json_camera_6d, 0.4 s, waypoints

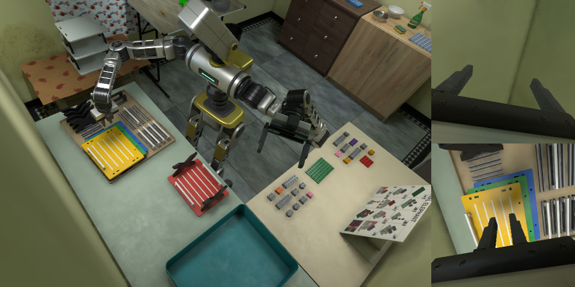R -525 -103 1315, -24 47 85, 70 -52 48, 24. L 182 34 763, -36 83 -43, 93 35 -10, 110. Base. Camera 1268, 12 -57 -81
{"right": {"position": [-0.525, -0.103, 1.315], "rotation": [-0.669, -0.715, 0.202, 0.703, -0.521, 0.485], "gripper": 0.024}, "left": {"position": [0.182, 0.034, 0.763], "rotation": [-0.064, 0.435, 0.898, 0.931, 0.351, -0.104], "gripper": 0.110}, "base": [0.000, 0.000, 0.000]}

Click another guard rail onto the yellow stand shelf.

{"right": {"position": [-0.483, -0.185, 1.451], "rotation": [-0.597, -0.802, -0.006, 0.701, -0.525, 0.483], "gripper": 0.024}, "left": {"position": [0.182, 0.035, 0.763], "rotation": [-0.064, 0.435, 0.898, 0.931, 0.351, -0.103], "gripper": 0.110}, "base": [0.000, 0.000, 0.000]}
